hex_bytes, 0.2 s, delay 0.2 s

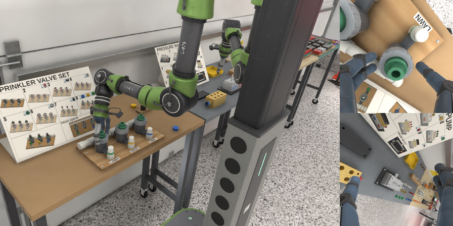R 332 531 1570, -8 71 70, -8 -71 70, 126, tips 0 -75 146, 12 74 147, -12 74 147. L -209 708 971, -1 100 0, -11 0 -99, 69, tips 0 44 146, 12 -42 147, -12 -42 147. Camera 792, 5 50 86, 99 -11 0

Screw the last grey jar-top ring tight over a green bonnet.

800800800800800800000800800800800800800800800800800800800800800800732800800800800800800800800800
